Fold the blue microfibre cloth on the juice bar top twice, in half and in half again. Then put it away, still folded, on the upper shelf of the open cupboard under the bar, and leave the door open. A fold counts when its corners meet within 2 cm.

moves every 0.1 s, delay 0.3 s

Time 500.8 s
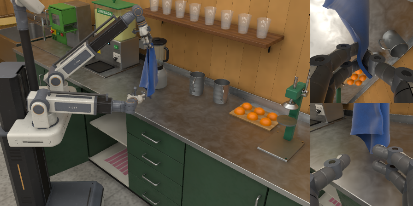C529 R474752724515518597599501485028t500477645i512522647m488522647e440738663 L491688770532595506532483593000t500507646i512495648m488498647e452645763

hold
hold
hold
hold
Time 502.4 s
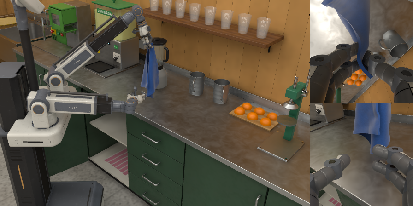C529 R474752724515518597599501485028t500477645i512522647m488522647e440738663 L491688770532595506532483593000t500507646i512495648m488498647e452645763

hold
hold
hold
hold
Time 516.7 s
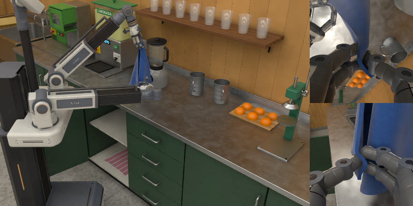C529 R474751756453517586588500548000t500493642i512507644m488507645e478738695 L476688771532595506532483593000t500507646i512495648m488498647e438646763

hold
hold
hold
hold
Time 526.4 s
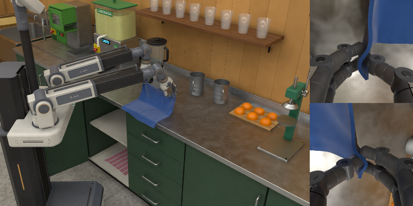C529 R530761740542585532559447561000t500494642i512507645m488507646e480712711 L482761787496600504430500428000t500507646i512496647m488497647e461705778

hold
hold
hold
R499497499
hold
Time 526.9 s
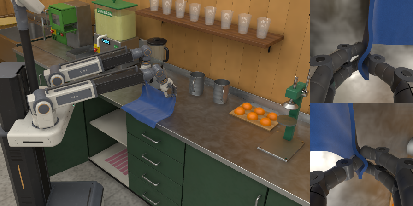C529 R530762740542585532559447561000t500494642i512507645m488507646e480712711 L482762787496600504430500428000t500507646i512496647m488497647e461705777

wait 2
R503491503502501497500 L502490503
R508482506504501494500 L506482507499499500500
R511477509506501491500 L510478509
R513476511508501490500 L512477510
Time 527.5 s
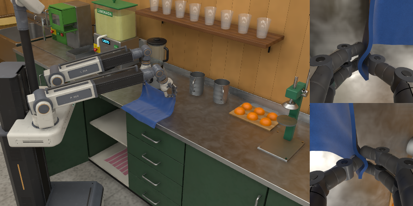C529 R530761740543585532559447561000t500494642i512507645m488507646e480711711 L482761787496600504430500428000t500507646i512496647m488497647e461704778

R513479511508501490500 L512478511
R511482510508501491500 L511480512
R508487508506501493500 L510484511
R506490505504500495500 L508488508
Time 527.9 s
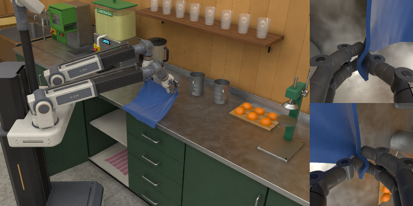C529 R536752745553575539553435554000t500494642i512507645m488507646e480708711 L487753791496600503431500428000t500507646i512496647m488497647e467696782

R503494503503500497500 L504493504
hold
hold
hold
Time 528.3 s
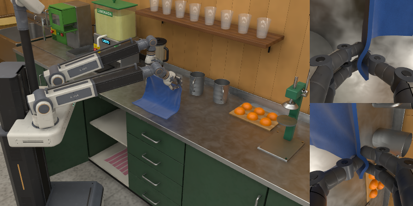C529 R540747748560567544547426549000t500494642i512507645m488507646e479709711 L492747795496600503431500428000t500507646i512496647m488497647e471692786

hold
hold
L499499499
hold
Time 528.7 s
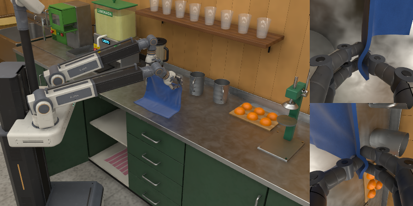C529 R540747748560566545547426548000t500494642i512507645m488507646e479709711 L492747795496600503431500428000t500507646i512496647m488497647e471692786

hold
hold
hold
hold
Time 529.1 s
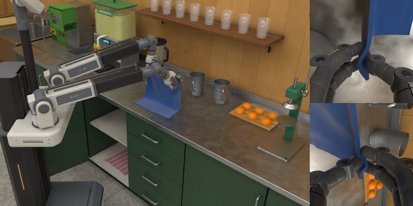C529 R540747748560566545547426548000t500494642i512507645m488507646e479709711 L492747795496600503431500428000t500507646i512496647m488497647e471692786

hold
R500509499 L499507499
R500519498500499500500 L500516498
R499525496 L500522497
R497524494500499501500 L498522495
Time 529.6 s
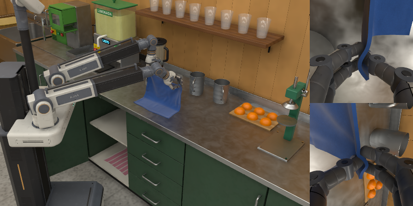C529 R540747748560566545547426548000t500494642i512507645m488507646e479710711 L492747795496600503431500428000t500507646i512496647m488497647e471693786

R493520490497499505500 L492522490
R489514486493498509500 L487519485
R486511482491498511500 L483516480
R483512480490499512500 L481514478
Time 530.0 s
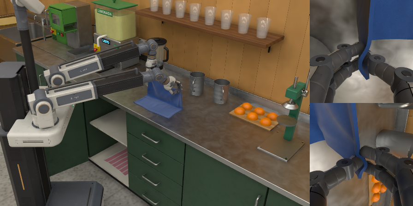C529 R539759747558568545547427549000t500494642i512507645m488507646e480718709 L491757794496600503431500428000t500507646i512496647m488497647e470702784

R482513479490499512500 L481514478
R482514480490499511500 L482514480
R484515481491499510500 L483515481
R485515483492500509500 L485515482
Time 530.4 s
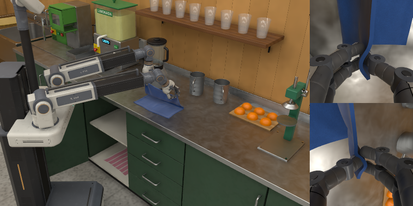C529 R533765739545581536557442559000t500494642i512507645m488507646e481716707 L485765786496600504431500428000t500507646i512496647m488497647e462708776

R488511487493500507500 L488512486
R491507491495500505500 L490508490
R495503495 L494503494
hold
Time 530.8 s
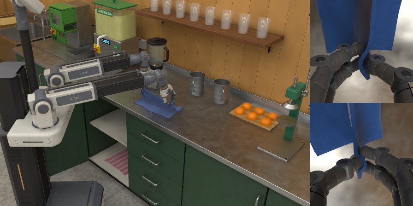C529 R526772731533591526563458565000t500494642i512506645m488507645e482717706 L478772778496600504431500428000t500507646i512496647m488497647e456714770

Rt500515492
hold
hold
hold
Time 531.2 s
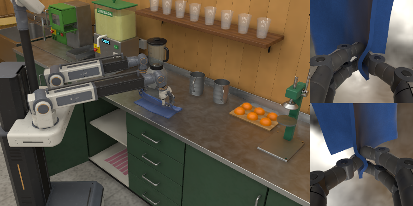C529 R525774729530592523564462567000t500494642i512506645m488507645e482718706 L477774776496600503431500428000t500507646i512496647m488497647e455715768

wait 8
R499507498499500501500 L496507496
R499517496498500502500 L492515493
R498522496498500502500 L491519492
R498521496498500502500 L491519492
R498519496499499502500 L492517493
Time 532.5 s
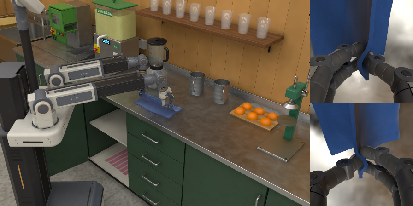C529 R525776729529593522565464567000t500494642i512506645m488507645e482719706 L476776775496600503431500428000t500507646i512496647m488497647e454716768

R498516496499499502500 L493514494
R498512496499500501500 L495510496
R498509497 L496509497
R497508498 L497508498
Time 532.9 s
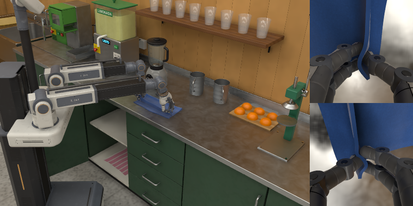C529 R524785728526594521565467568000t500494642i512506645m488507645e484726706 L473784772496600503431500428000t500507646i512496647m488497647e451723765

R497507498 L498507498
R498504498 L498504499
hold
R500501500
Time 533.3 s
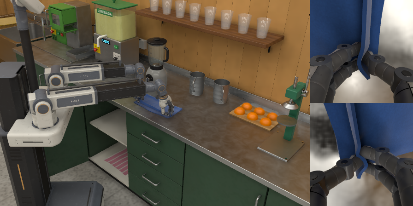C529 R523790727526595520566468568000t500494642i512506645m488507645e484730706 L472788771496600503431500428000t500507646i512496647m488497647e450727764

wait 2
L499501500
R499502499 L498501500
R495502496498500502500 L494501497
R490501493496500504500 L490501495
R485501491494500506500 L486501493
